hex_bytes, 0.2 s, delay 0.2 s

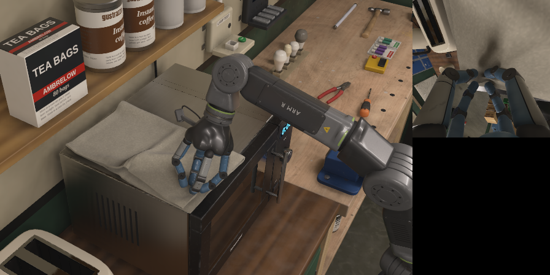R -2 777 826, -29 91 -29, 95 30 -3, 24, tips 0 -19 146, 19 0 146, 0 21 146, -18 0 146. Camera 1093, 2 62 78, 100 -3 0

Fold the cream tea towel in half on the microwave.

80E7FE801800800800E808008128067F38008067FE7EA80480E800807
